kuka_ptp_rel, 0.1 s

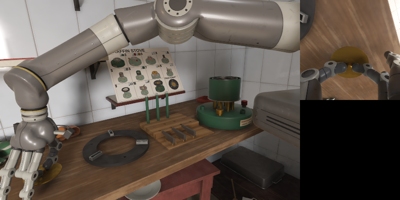R joints -69 71 20 45 -41 69 -100, 242 763 40, 3 12 -99, -97 25 0, 11, tips 0 -20 157, 30 97 175, 0 14 159, -30 101 173. Torso joints 805. Base. Camera -228 487 355, 96 -12 -25, -14 -99 -6

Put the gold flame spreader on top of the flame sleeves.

PTP_REL {A1 0.04, A2 -0.14, A3 0.01, A4 0.06, A5 0.00, A6 0.09, A7 -0.06}
GRIP(0.0)
